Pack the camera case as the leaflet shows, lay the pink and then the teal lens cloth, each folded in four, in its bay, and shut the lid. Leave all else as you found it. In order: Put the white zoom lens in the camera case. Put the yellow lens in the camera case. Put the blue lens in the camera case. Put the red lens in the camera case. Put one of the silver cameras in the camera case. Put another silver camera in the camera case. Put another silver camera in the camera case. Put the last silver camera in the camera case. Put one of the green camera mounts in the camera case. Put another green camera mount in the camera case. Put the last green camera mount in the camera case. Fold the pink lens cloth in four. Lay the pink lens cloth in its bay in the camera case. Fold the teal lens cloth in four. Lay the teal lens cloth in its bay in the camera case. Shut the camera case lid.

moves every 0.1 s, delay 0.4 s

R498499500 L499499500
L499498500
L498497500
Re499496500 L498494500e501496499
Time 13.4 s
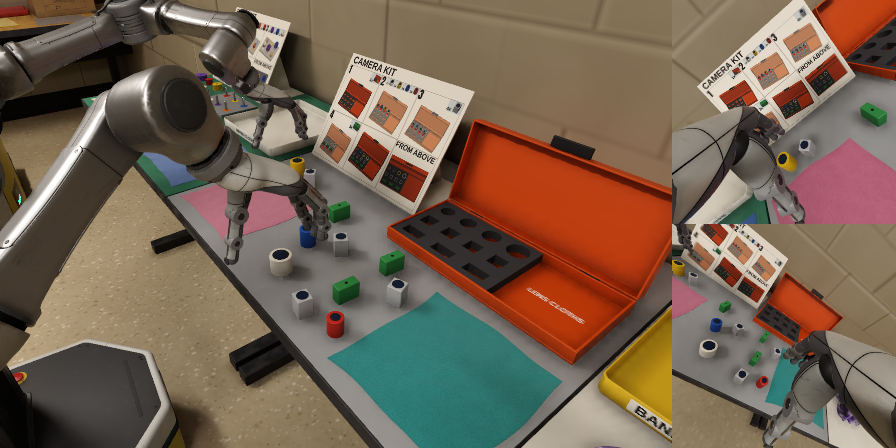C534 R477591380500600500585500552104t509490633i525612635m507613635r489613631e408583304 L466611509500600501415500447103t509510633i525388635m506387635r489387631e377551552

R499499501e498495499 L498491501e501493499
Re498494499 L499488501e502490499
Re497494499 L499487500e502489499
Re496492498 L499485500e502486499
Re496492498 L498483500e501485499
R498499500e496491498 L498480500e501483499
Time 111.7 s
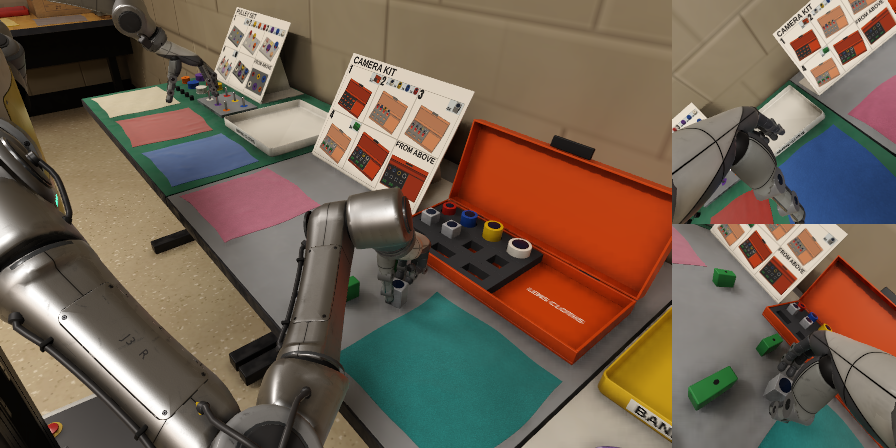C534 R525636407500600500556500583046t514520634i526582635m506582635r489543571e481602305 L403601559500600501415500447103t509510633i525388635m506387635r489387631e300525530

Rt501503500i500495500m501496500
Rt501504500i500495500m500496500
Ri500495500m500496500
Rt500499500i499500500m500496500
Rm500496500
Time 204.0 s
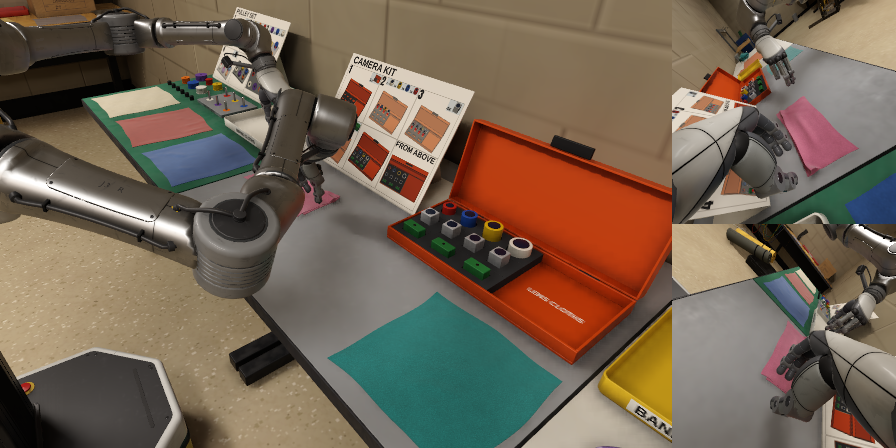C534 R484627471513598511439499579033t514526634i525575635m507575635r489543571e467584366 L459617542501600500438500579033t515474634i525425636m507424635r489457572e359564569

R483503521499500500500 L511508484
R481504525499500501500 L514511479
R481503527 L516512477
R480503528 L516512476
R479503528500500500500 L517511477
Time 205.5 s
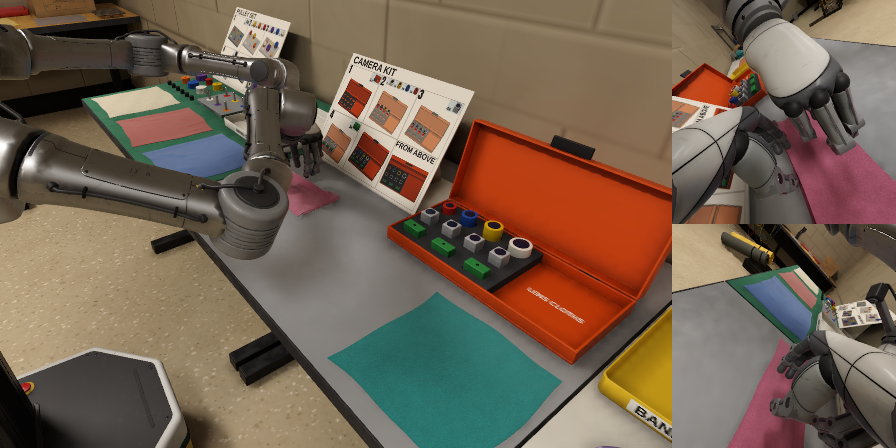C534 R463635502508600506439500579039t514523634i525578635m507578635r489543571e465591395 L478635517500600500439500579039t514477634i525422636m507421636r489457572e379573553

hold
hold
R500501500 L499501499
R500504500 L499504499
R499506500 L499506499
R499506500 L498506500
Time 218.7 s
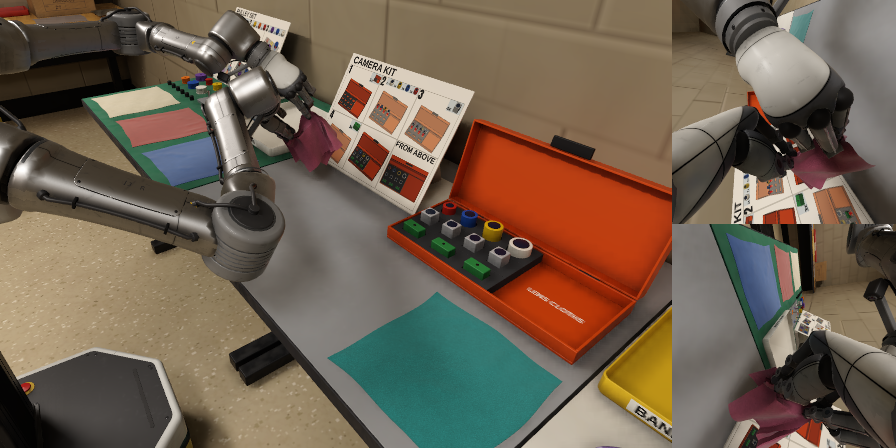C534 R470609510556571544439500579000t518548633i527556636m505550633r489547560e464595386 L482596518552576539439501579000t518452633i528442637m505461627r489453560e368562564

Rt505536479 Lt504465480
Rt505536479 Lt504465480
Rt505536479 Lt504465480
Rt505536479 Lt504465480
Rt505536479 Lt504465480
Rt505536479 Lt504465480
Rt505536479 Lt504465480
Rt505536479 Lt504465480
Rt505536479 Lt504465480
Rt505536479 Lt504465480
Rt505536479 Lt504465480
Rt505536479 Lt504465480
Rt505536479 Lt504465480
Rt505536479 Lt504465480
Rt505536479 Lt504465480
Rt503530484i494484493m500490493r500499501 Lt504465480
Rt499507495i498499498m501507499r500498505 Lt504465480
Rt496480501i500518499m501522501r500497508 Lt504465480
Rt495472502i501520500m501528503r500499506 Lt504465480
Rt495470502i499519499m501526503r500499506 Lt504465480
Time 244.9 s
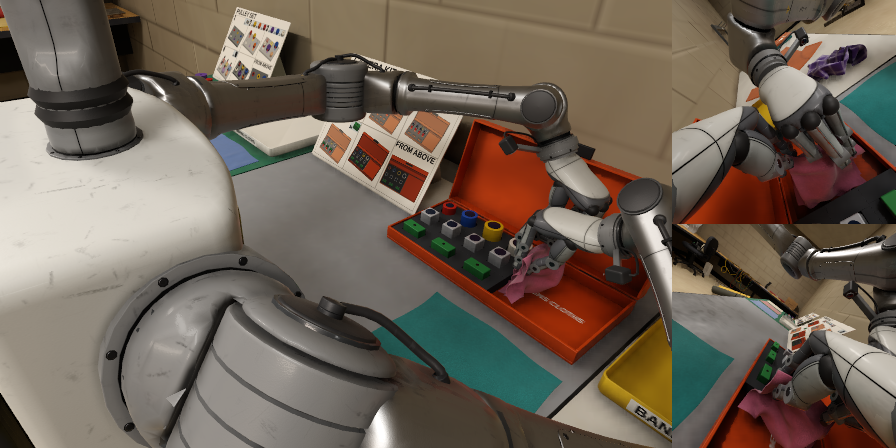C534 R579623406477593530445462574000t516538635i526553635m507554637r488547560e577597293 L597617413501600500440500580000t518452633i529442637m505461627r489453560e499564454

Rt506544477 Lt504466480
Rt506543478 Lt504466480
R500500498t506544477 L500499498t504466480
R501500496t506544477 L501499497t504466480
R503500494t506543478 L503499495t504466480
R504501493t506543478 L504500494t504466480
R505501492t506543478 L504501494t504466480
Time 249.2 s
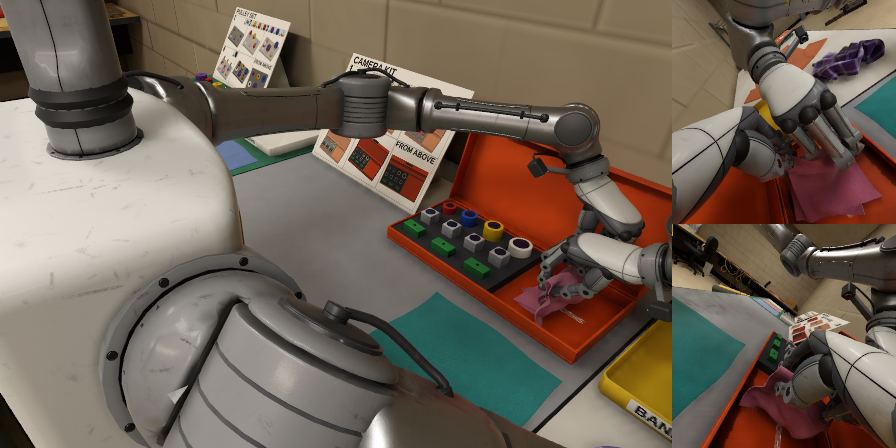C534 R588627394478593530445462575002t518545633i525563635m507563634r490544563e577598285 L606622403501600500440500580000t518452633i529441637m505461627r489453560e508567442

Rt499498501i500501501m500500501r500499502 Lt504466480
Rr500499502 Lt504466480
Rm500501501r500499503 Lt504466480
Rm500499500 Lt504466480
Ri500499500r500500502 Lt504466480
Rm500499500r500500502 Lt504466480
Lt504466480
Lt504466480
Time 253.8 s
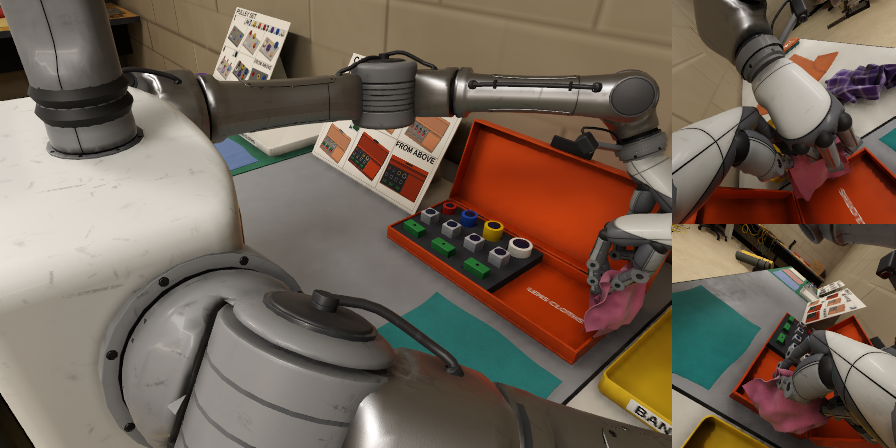C534 R599614379498600502441497580000t519554631i527563636m502553631r489546560e584578281 L615606390501600500440501580000t518452633i529441637m505461627r489453560e516557428

Rt503527484 Lt504466480
R498499500t503527484 Lt504466480
Rt503527483 Lt504466480
Rt503527483 Lt504466480
Rt503527483 Lt504466480
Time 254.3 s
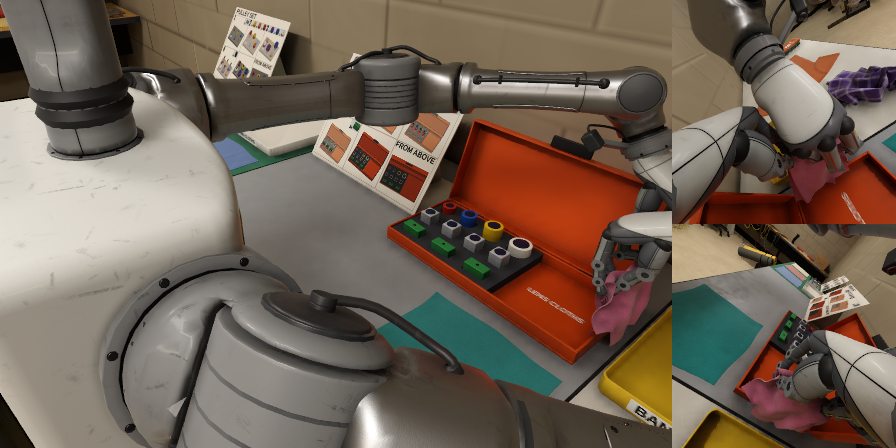C534 R600613377500600500441500580000t519554631i528563636m502553631r489546560e584577281 L616604389501600500440501580000t518452633i529441637m505462627r489453560e517555427

Rt503527483 Lt504466480
R498499499t503527483 Lt504466480
R500500497t503527483 L499499498t504466480
R502500495t503527483 L501499495t504466480
R502500494t503527483 L502500494501501500500t504466480
R502500493t503527483 L502500493t504466480
R502501493501500500500t503527483 L502500493t504466480
R503501493t503527483 L502500492t504466480
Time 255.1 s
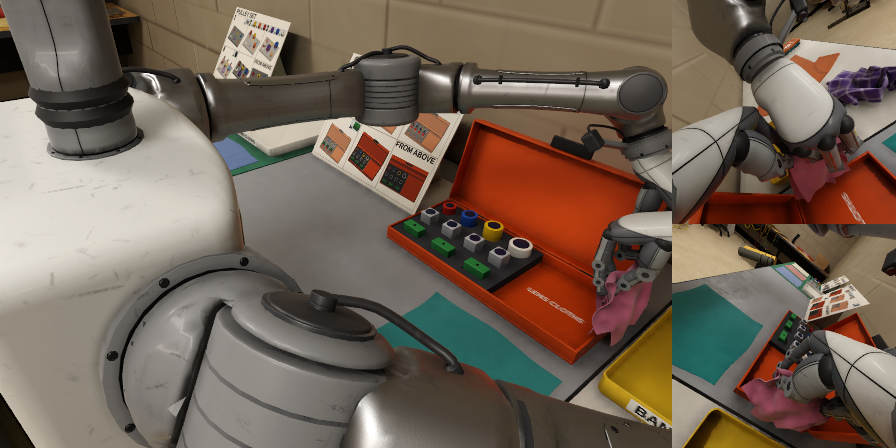C534 R600613377500600499440500580000t519554631i528564636m502553632r489546560e584577281 L616605388501600500440501580000t518452633i529441637m505462627r489453560e517555425

R504501491t503527483 L502500491t504466480
R503502491t503527483 L501501492t504466480
R501505495t503527483 L500504495t504466480
R500507498t503527483 L498506498t504466480
R499508500t503527483 L498508500t504466480
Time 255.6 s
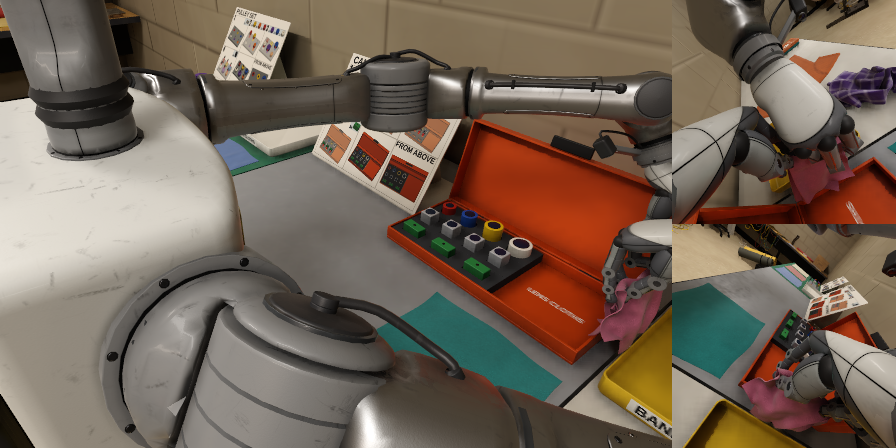C534 R602613374500600501440499580000t519554631i528564636m502553632r489546560e584577278 L618605384501600500440500580000t518452633i529441637m505462627r489453560e519555420

R499508500t503527483 L497508501t504466480
R498508500t503527483 L497508501t504466480
R496507502t503527484 L495507503t504466480
R493506507t503527484 L492505507t504466480
R491504511t503527483 L490503512t504466480
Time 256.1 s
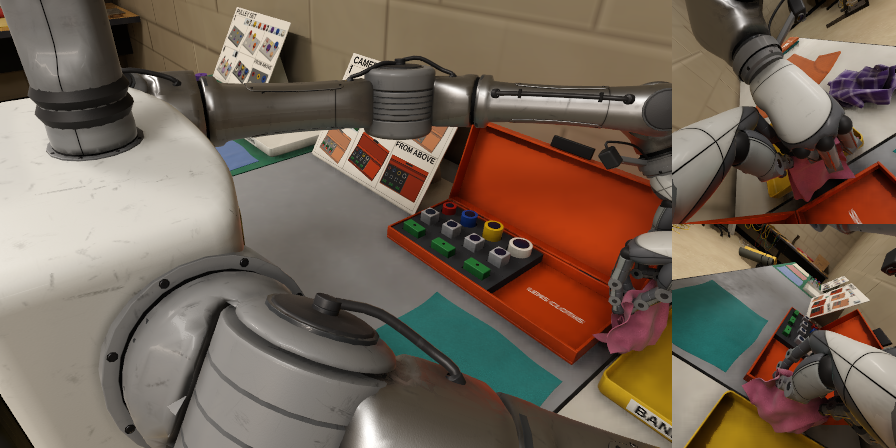C534 R604616371500600501440499580000t519554631i528564636m502552631r489546560e583578276 L620608382501600501440500580000t518452633i529441637m505462627r489453560e520556417

R490503512t503527483 L489503514t504466480
R491503512t503527483 L489503514t504466480
R490504513t503527483 L489504515t504466480
R489505514t503527483 L488505515t504466480
R488505515t503527483 L487506516t504466480e494502515
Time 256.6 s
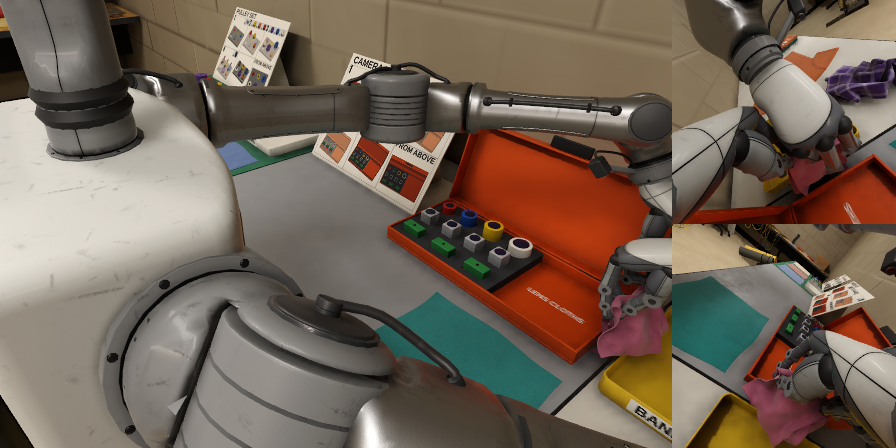C534 R602620373499600500440499580000t519554631i528564636m503552631r489546560e583581278 L618612384501600501440500580000t518452633i529441637m505462627r489453560e519559421

R488505516t503527483 L487505517t504466480e493502515
R488505516t503527483 L486505517t504466480
R489506515t503527483 L487507517t504466480
R488507514t503527484 L488508517t504466480
R488507514t503527484e499504512 L488510516t504466480
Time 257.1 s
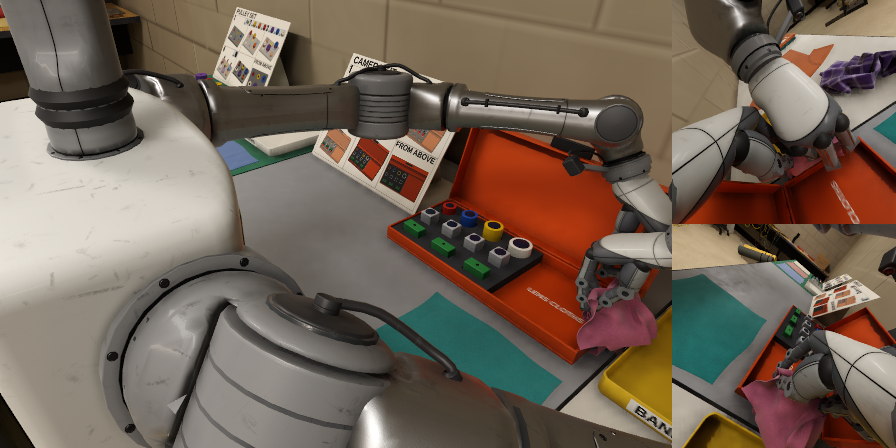C534 R597623381500600500440500580000t519554631i528564636m503552631r489546560e582584284 L612616393501600501440500580000t518452633i529441637m505462627r489453560e513562434

R488507513t503527483e499503511 L488511516t504466480
R489506513t503527483 L490511516t504466480
R490507512t503527483 L491511514t504466480
R492507511t503527483 L491511513t504466480
R492507510t503527483 L491512512t504466480
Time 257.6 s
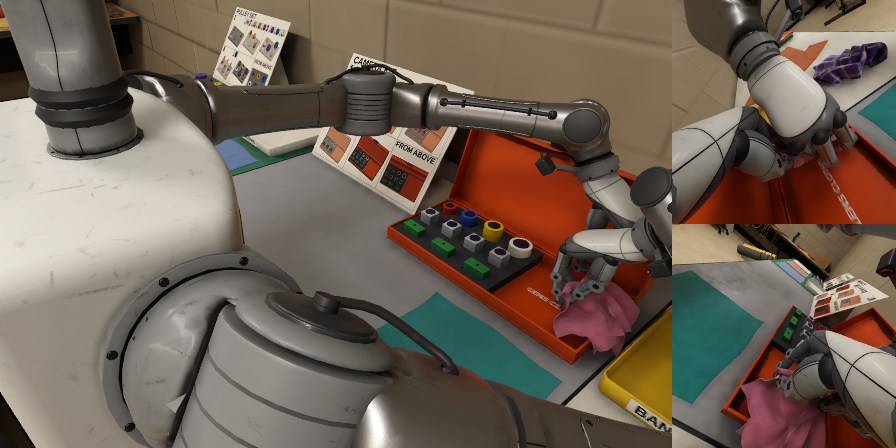C534 R592627388499600500440500580000t519555631i528564636m503552631r489546560e582586289 L607620400501600500440500580000t518452633i529441637m505462627r489453560e509565441

R492507510t503527483 L491512511t504466480
R493507509t503527483 L492512511t504466480
R493507508t503527483 L492512510t504466480
R494506507t503527483 L493511508t504466480
R495504505t503527483 L494509506t504466480
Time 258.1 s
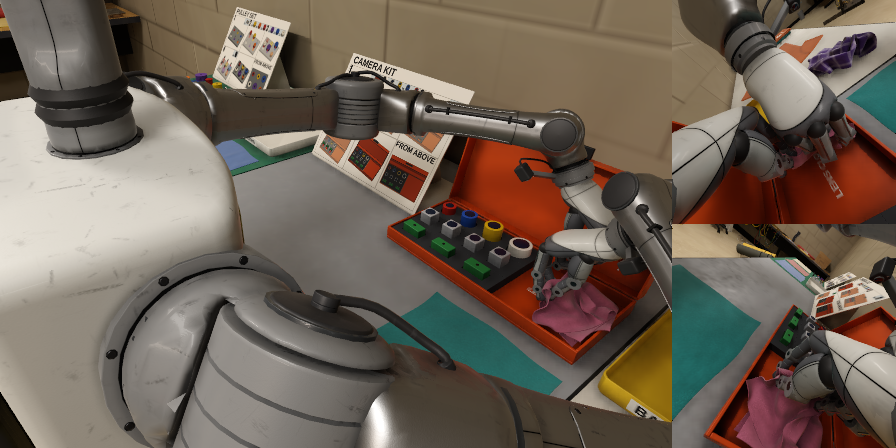C534 R588631394499600500440499580000t519555631i528564636m503552632r489546560e581588293 L603627407501600500440500580000t518452633i529441637m505462627r489453560e504569446

R496503504t503527483 L495509506t504466480
R496503504t503527483 L495508506t504466480
R496503504t503527483 L495507506t504466480
R496503503t503527483 L496507505t504466480
R496502503t503527483 L496506504t504466480e500502499
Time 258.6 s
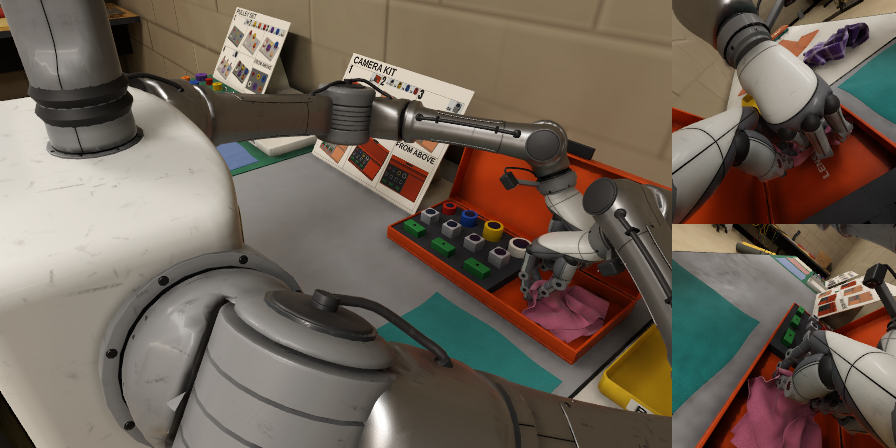C534 R585635399499600500440500580000t519555631i528564636m502552632r489546560e580590297 L600633412501600500440500580000t518452633i529441637m505462627r489453560e501573449

R496501502t503527483m503490494 L497505504t504466480e502501498
R497500501t503527483 L498502503t504466480
Rt503527484 Lt504466480
Rt503527483 Lt504466480
Rt503527483 Lt504466480
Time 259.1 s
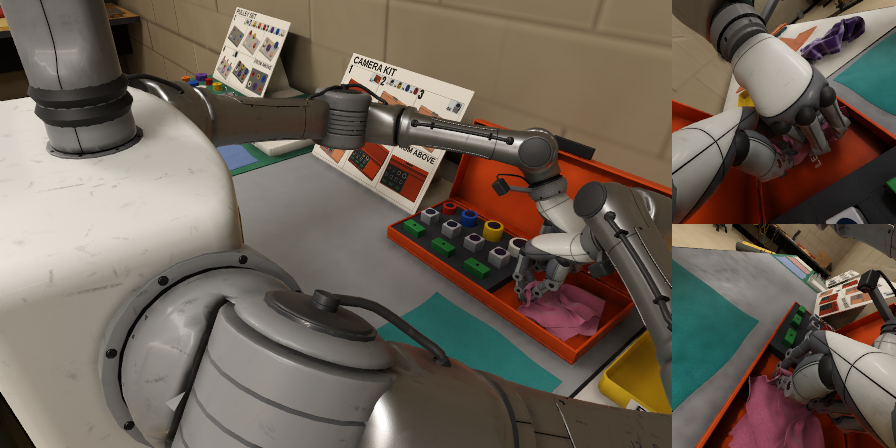C534 R584638401500600500440500580000t520555631i528564636m502553632r489546560e579592299 L598637414501600500440500580000t518452633i529441637m505462627r489453560e500575450

Rt503527483 Lt504466480
Rt503527483 Lt504466480
R499498500t503527483 Lt504466480
R499498502t503527483 L499500503t504466480
R499498504t503527483 L499499505t504466480
R499498505t503527483 L499499506t504466480
R499498505t503527483 L499499506t504466480
R499498505t503527483 L499499505t504466480
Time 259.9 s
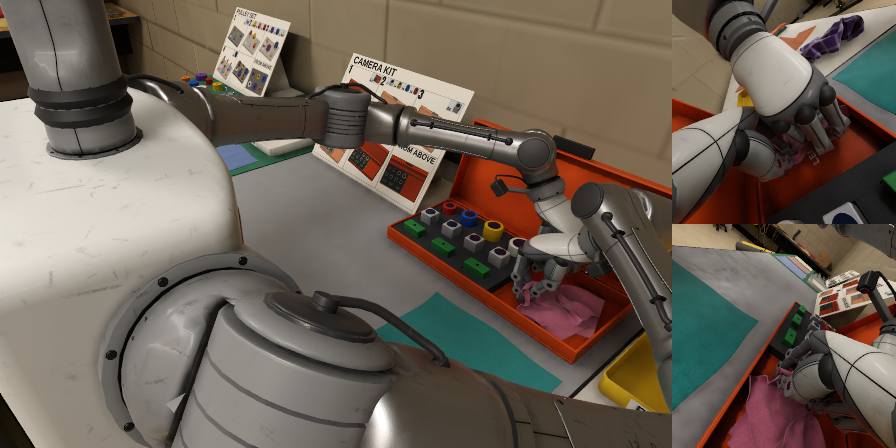C534 R584638401500600500440499580000t520555631i528564636m504553632r489546560e579592299 L598638415501600500440500580000t518452633i529441637m505462627r489453560e500575450

R499498504t503527483 L499498504t504466480
R499498502t503527483 Lt504466480
Rt503527483 L499499501t504466480
Rt503527483 Lt504466480
Rt503527483 Lt504466480
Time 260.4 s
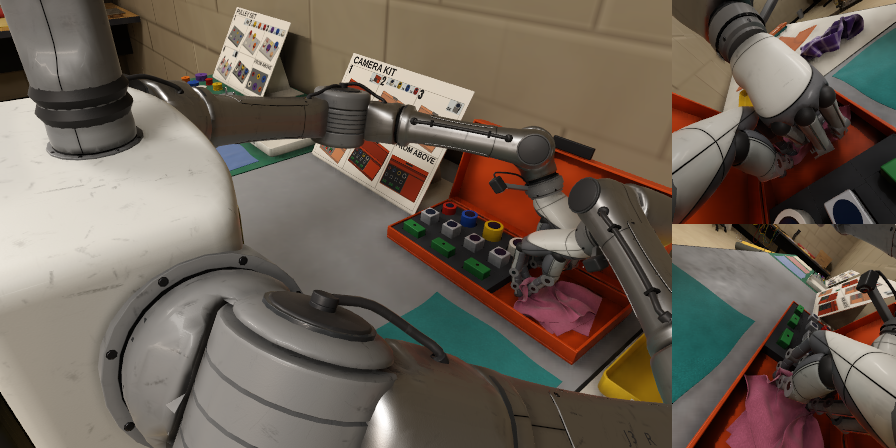C534 R584638404499600500440499580000t520555631i528564636m504553632r489546560e579592302 L598637417501600500440500580000t518452633i529441637m505462627r489453560e500575451

R499498500t503525485 Lt504466480
R501497500t500509494i496489495m502500498r500499503 Lt504466480
R501496500500501499500t496482502i498506498m503517502r500499507 Lt504466480
Rt494467504i499516499m501526503r500498510 Lt504466480
Rt493462505i498515499m502526504r500498507 Lt504466480
Rt495473502i499511500m502517502r500499504 Lt504466480
R500499500t499493500i499503500m501504500 Lt504466480
Rt500501500 Lt504466480
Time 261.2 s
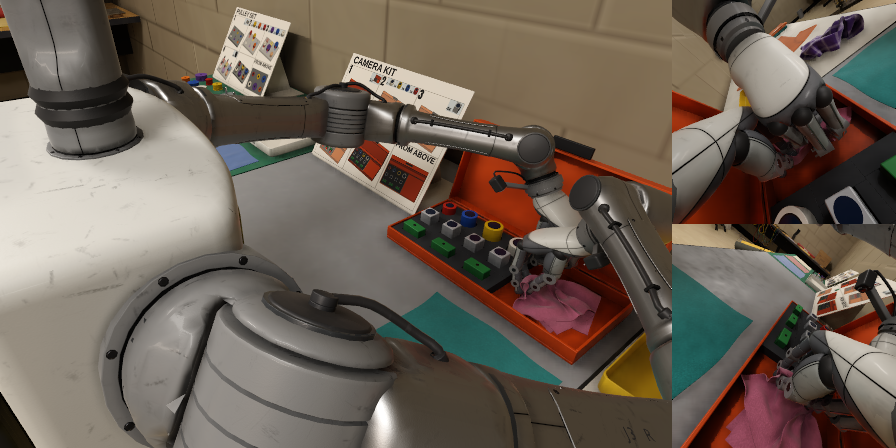C534 R585637405500600500441500581000t520555629i527567636m505556631r489545564e579591303 L598637418501600500440500580000t518452633i529441637m505462627r489453560e500575451

Ri500499500 Lt504466480
Rm500499500 Lt504466480
Lt504466480
Lt504466480
R498499500501500500500 Lt504466480
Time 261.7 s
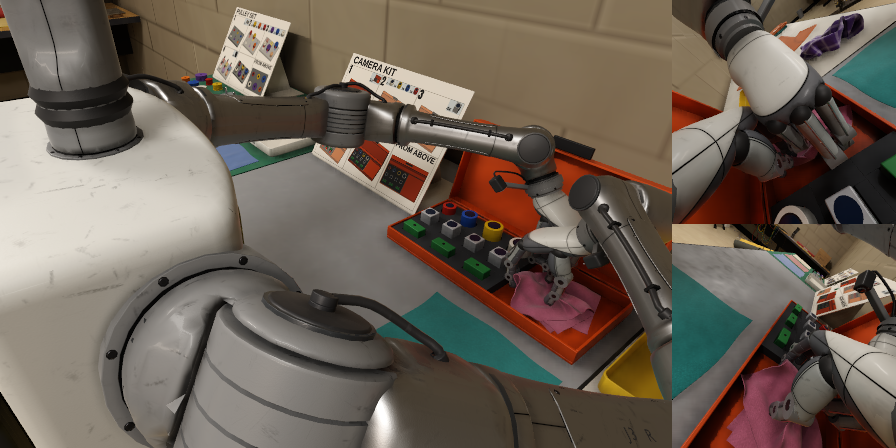C534 R585637405500600500441500581046t514520634i525581635m507582635r489544571e579591302 L598637418501600500440500580000t518452633i529441637m505462627r489453560e500575451

R497499499502500500500 Lt504466480
R498499499502500500500 Lt504466480
R498499499502500500500 Lt504466480
R498499500502500500500 Lt504466480
R498499499503500500500 Lt504466480
Lt504466480
R498499498502500499500 Lt504466480
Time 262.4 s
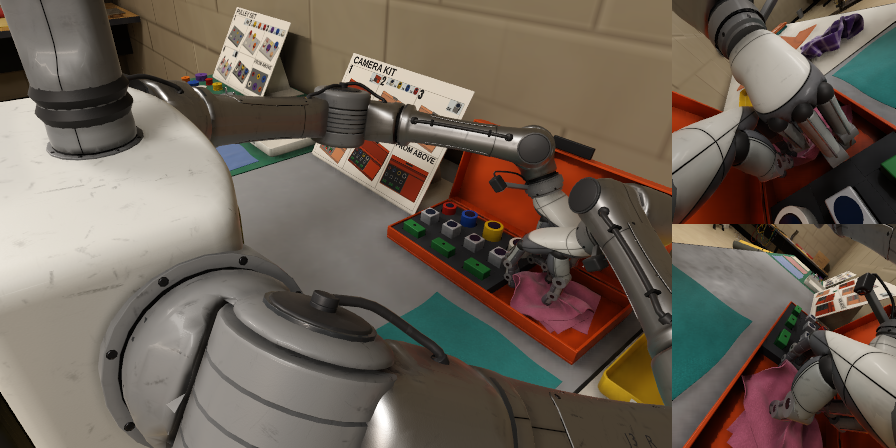C534 R584637404500600503441498581044t514520634i525581635m507581635r489544571e579592301 L598637418501600500440500580000t518452633i529441637m505462627r489453560e500575451

R498499499503500499500 Lt504466480
R498499499503500500500 Lt504466480
R498499499502500500500 Lt504466480
R497498499502500500500 Lt504466480
R497498499503500500500 Lt504466480
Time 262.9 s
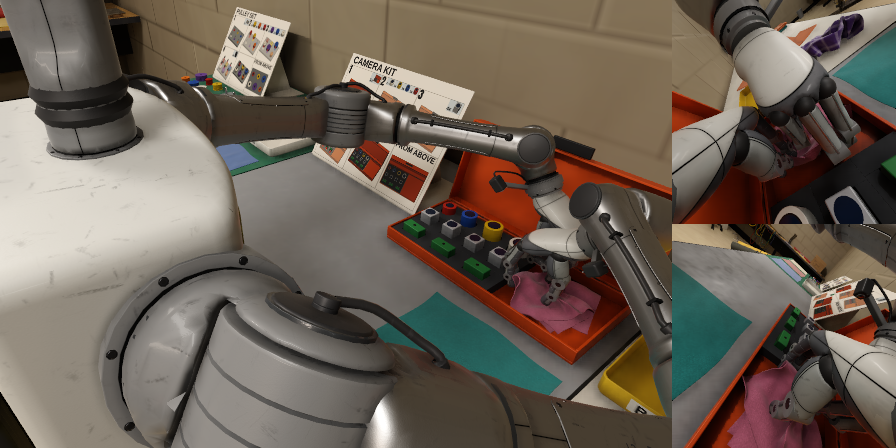C534 R584637404501600507441495581044t514521634i525581635m507581635r489544571e579593299 L598637418501600500440500580000t518452633i529441637m505462627r489453560e500575451

R497499499503500500500 Lt504466480
R498499499502500500500 Lt504466480
R498499499502500500500 Lt504466480
R498499499502500500500 Lt504466480
R498499499503500500500 Lt504466480
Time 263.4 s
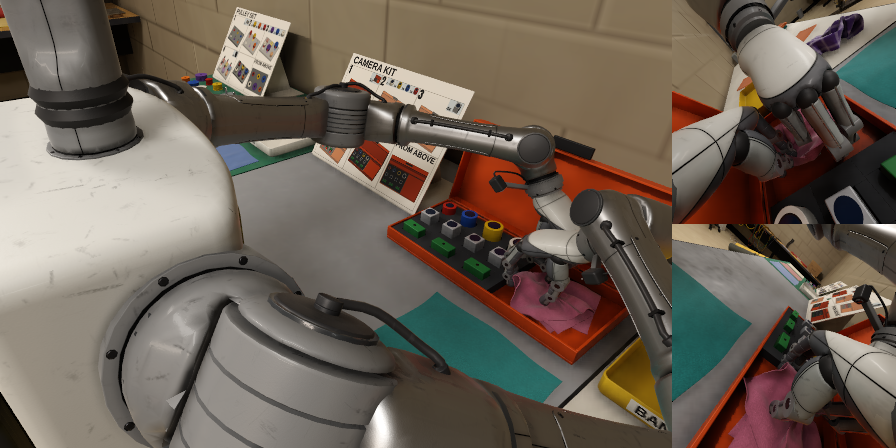C534 R583637404501599512441491580044t514521634i525581635m507581635r489544571e578595296 L598637418501600500440500580000t518452633i529441637m505462627r489453560e500575451

R498498499 Lt504466480
R497499499502500500500 Lt504466480
R497499499503500499500 Lt504466480
R498499499503500499500 Lt504466480
R498498499502500500500 Lt504466480
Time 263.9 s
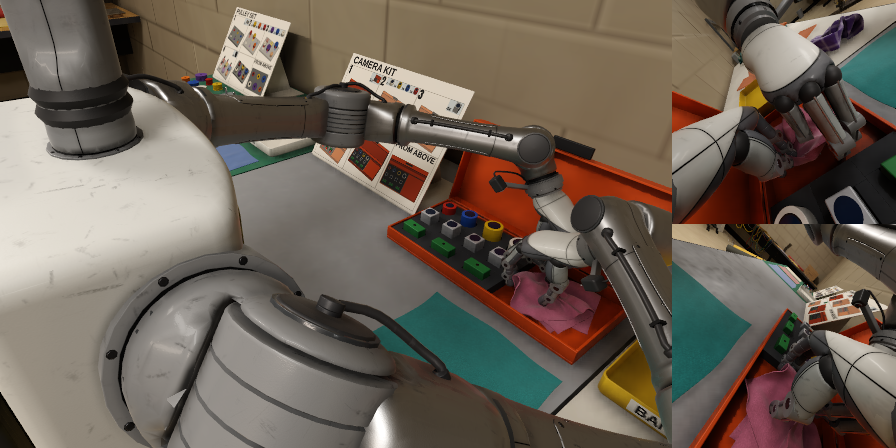C534 R583637404501599516441487580044t514521634i525581635m507581635r489544571e578597294 L598637418501600500440500580000t518452633i529441637m505462627r489453560e500575451

R497499499502500500500 Lt504466480
R497499499503500500500 Lt504466480
R498499499 Lt504466480
R498499499502500500500 Lt504466480
R498499499503501500500 Lt504466480
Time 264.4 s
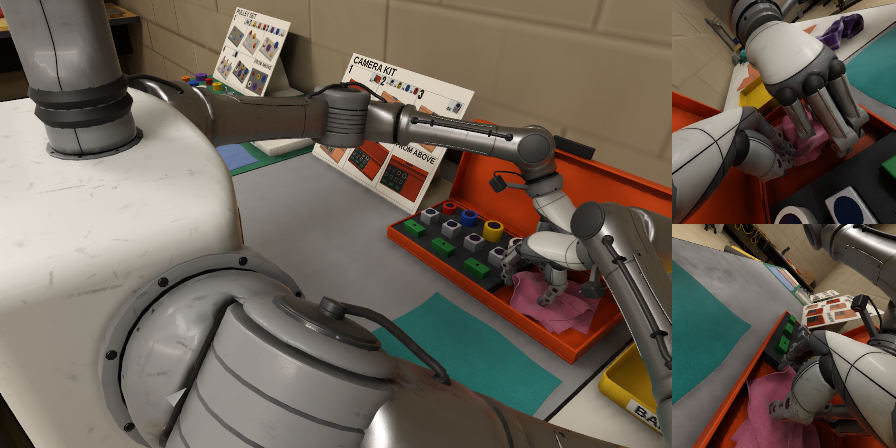C534 R582636404501598520441484579044t514521634i525581635m507581635r489544571e577598292 L598637418501600500440500580000t518452633i529441637m505462627r489453560e500575451

R497499499503501500500 Lt504466480
R497499499502500500500 Lt504466480
R498500500502500500500 Lt504466480
Lt504466480
Lt504466480
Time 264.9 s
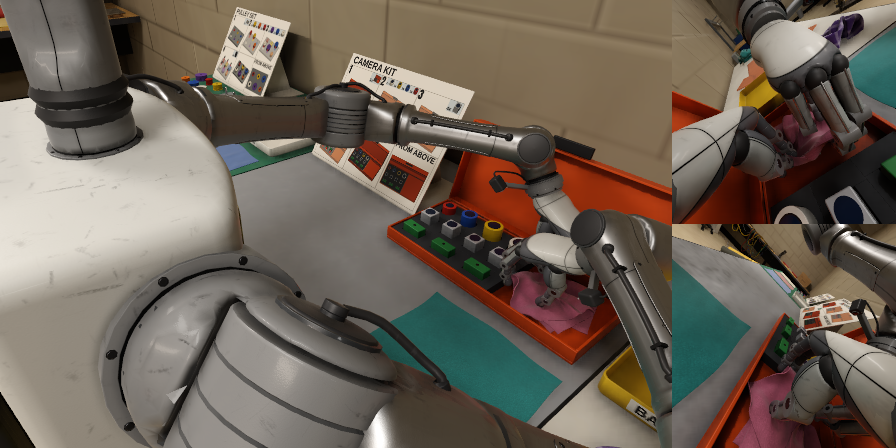C534 R581636403501597525442481579044t514521634i525581635m507581635r489544571e576600289 L598637418501600500440500580000t518452633i529441637m505462627r489453560e500575451

Lt504466480
Lt504466480
Lt504466480
Lt504466480
R498501500 Lt504466480
R498504501 Lt504466480
R499505502 Lt504466480
R499504501 Lt504466480
R499502501 Lt504466480
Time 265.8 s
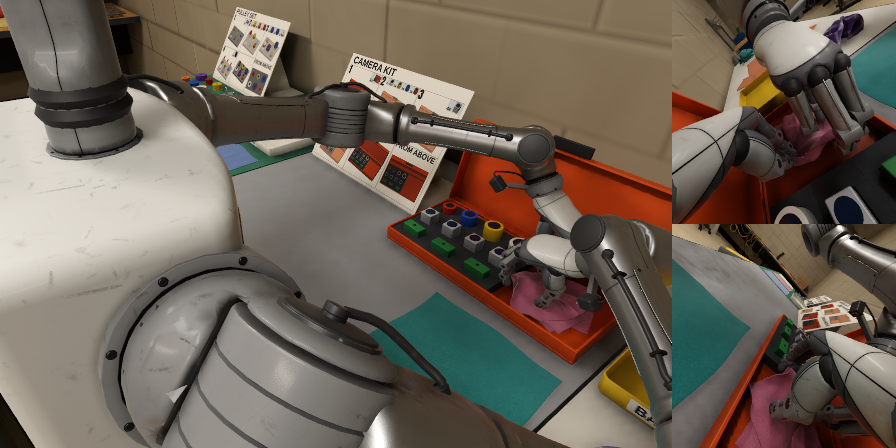C534 R581636403501596527442479579044t514521634i525581635m507581635r489544571e575601288 L598637418501600500440500580000t518452633i529441637m505462627r489453560e500575451

Lt504466480
Lt504466480
Lt504466480
Lt504466480
Lt504466480
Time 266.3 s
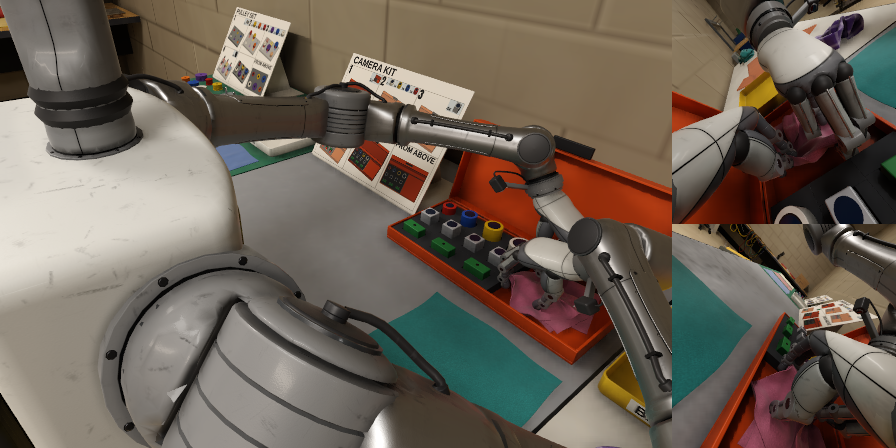C534 R581638404501596527442479579044t514521634i525581635m507581635r489544571e575602289 L598637418501600501440500580000t518452633i529441637m505462627r489453560e500575451

R499500499 Lt504466480
Lt504466480
R499500500 Lt504466480
Lt504466480
Lt504466480
Lt504466480
Rt499497500i500503500m500503500 Lt504466480
R501499500t499492500i500506500m500506500 Lt504466480
R502499499t498487499i500509500m500509500 Lt504466480
R503500499t498487499 Lt504466480
R504500499t498490499 Lt504466480
R504499500t499493500 Lt504466480
R504500500 Lt504466480
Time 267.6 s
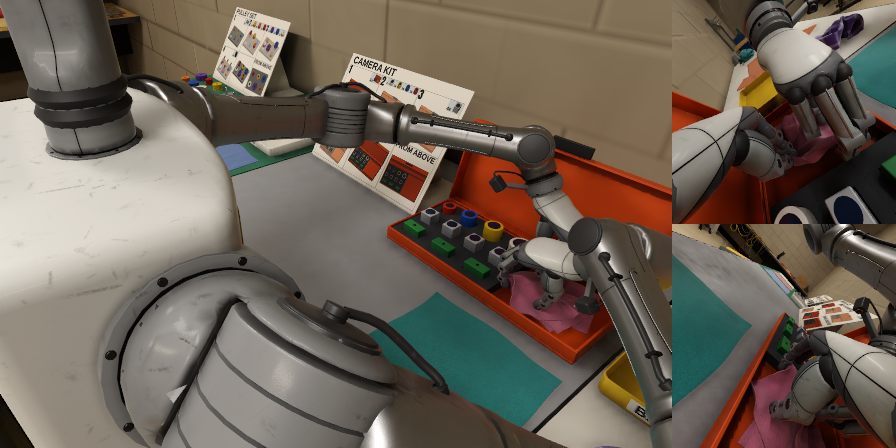C534 R581638404501596527442479579049t513519634i525584635m507584635r489544571e575602289 L598637418501600500440500580000t518452633i529441637m505462627r489453560e500575451

R503500499 Lt504466480
R502499499t500499500 Lt504466480
Rt500499501 Lt504466480
R500500500t500500501 Lt504466480
Rt500501501 Lt504466480
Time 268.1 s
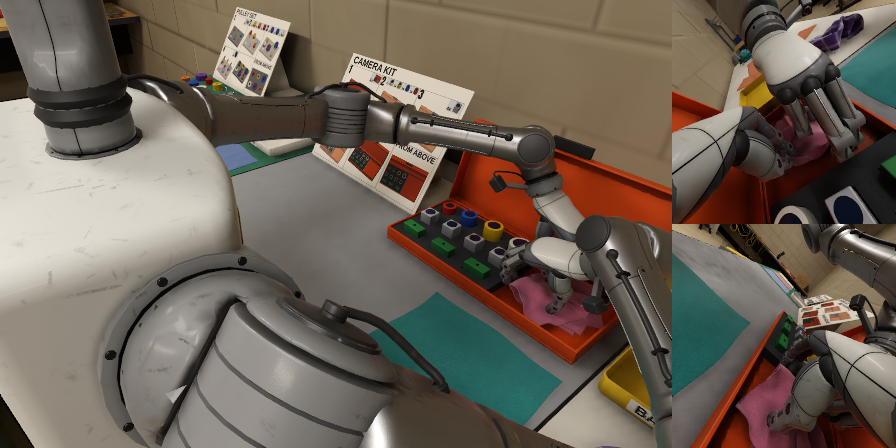C534 R583638404501596527442479579067t512507633i525590635m507590635r489544571e575601289 L598637418501600500440500580000t518452633i529441637m505462627r489453560e500575451

Rt500501500 Lt504466480
Rt500502500 Lt504466480
R499498500 Lt504466480
R499495500t500502500 Lt504466480
R499492499500500499500t500502500 Lt504466480
R498490496499499498500t500501500i500499500 Lt504466480
R498490494497499498500t500501500i501500500 Lt504466480
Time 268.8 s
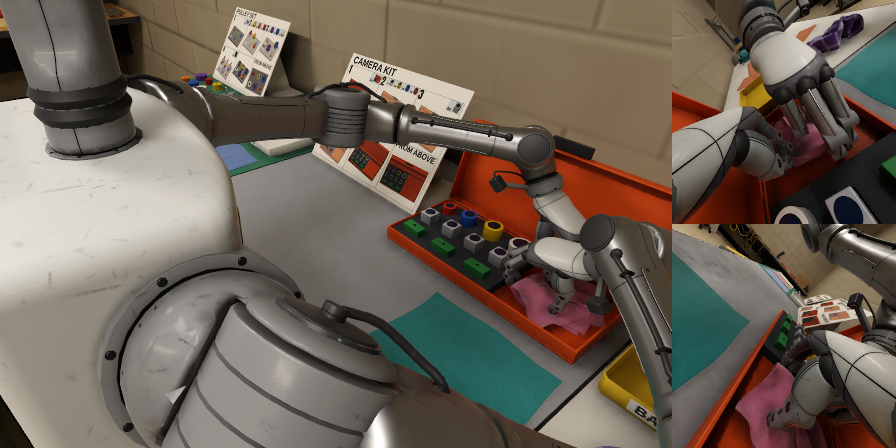C534 R584638403501596527442479579066t512509634i525590635m507590635r489544571e576601289 L598637418501600500440500580000t518452633i529441637m505462627r489453560e500575451

R499493492496499497500 Lt504466480
R500495491496499496500i500501500 Lt504466480
R499495491496498496500 Lt504466480
R499495492495498497500 Lt504466480
R500496492495499497500 Lt504466480
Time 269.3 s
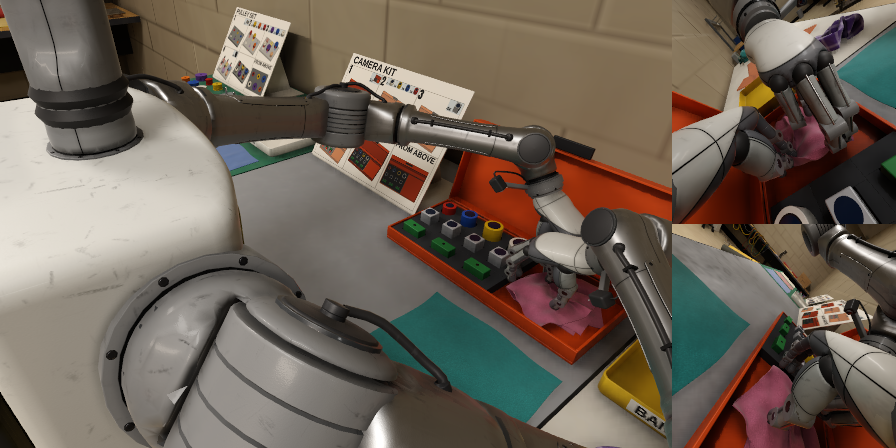C534 R584634402503597525441482579064t512510634i526590635m507590635r489544571e577599288 L598637418501600500440500580000t518452633i529441637m505462627r489453560e500575451

R499497492495499496500 Lt504466480
R499496492496498496500 Lt504466480
R500496493496499497500 Lt504466480
R499497494497499498500 Lt504466480
Lt504466480
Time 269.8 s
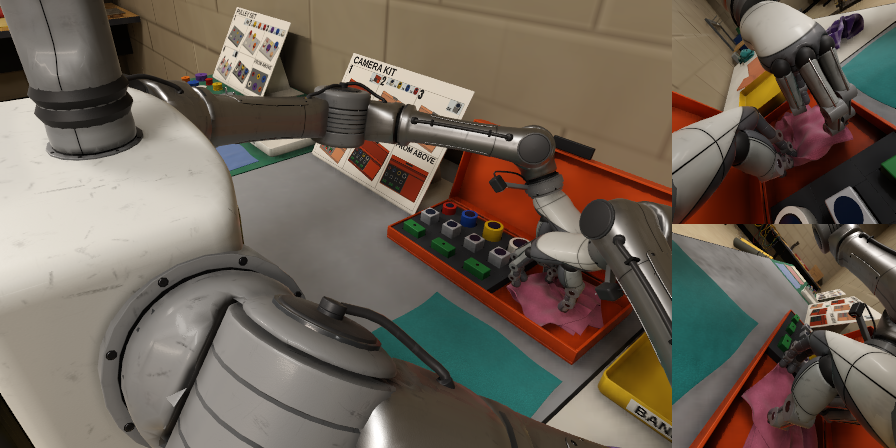C534 R585633397509598517438492578064t512511634i526591635m507590635r489544571e579595287 L598637418501600500440500580000t518452633i529441637m505462627r489453560e500575451

Lt504466480
R499499499 Lt504466480
Lt504466480
R499499500 Lt504466480
Lt504466480
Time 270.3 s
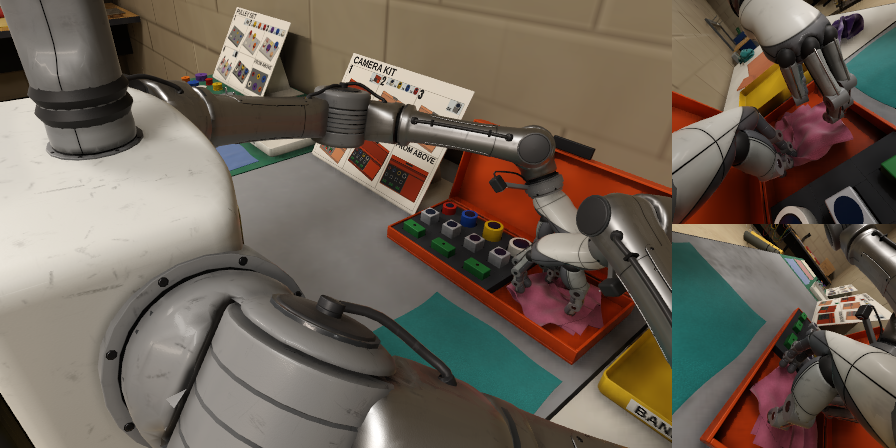C534 R585632393513598512436499577064t512511634i526591635m507590635r489544571e580592286 L598637418501600500440500580000t518452633i529441637m505462627r489453560e500575451

Rt499496500i498506501m499488496 Lt504466480
Rt498488500i495513501m498469481 Lt504466480
Rt497483500i494517500m499462462 Lt504466480
Rt497484499i493514498m501474457 Lt504466480
Rm501488472 Lt504466480
Lt504466480
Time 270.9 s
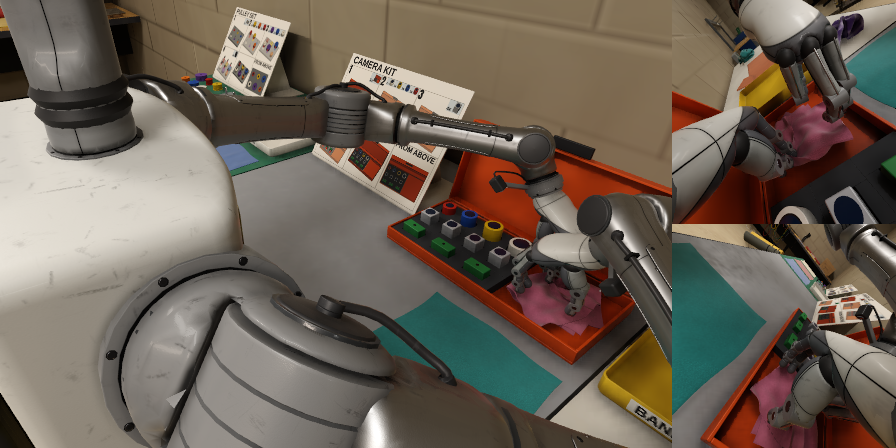C534 R585632393513598512436499577064t512510634i525593636m507587634r489544571e580592286 L598637418501600500440500580000t518452633i529441637m505462627r489453560e500575451

Rm500499493 Lt504466480
Lt504466480
Rt501505501i500497501 Lt504466480
R499499499500501499500t501509501i500493501 Lt504466480
R498499499499502499500t502511501i500490501 Lt504466480
